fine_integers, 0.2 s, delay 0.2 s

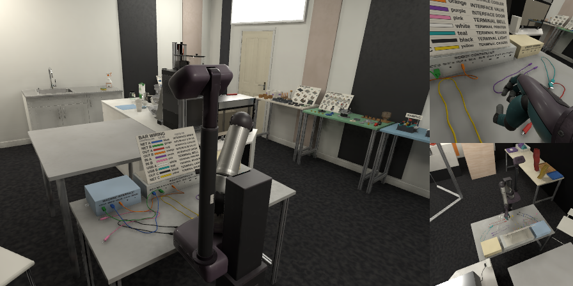R 443 -187 87, 36 28 -89, 66 -75 3, 11, tips 17 29 107, 17 65 108, 6 44 74, -10 40 66, -21 39 60. Base. Camera -661 619 901, 73 -59 -34, -62 -79 4
44261,-18687,8722,-27307,-10481,-6835,1063,1724,2890,10665,1741,6549,10771,641,4357,7438,-1013,4022,6616,-2147,3911,5979,0,0,0

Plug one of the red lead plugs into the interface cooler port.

40562,-23305,7011,-24550,-14412,-6252,1042,1733,2860,10666,1728,6573,10800,638,4361,7373,-1015,4025,6632,-2122,3913,5979,-2,-5,-3
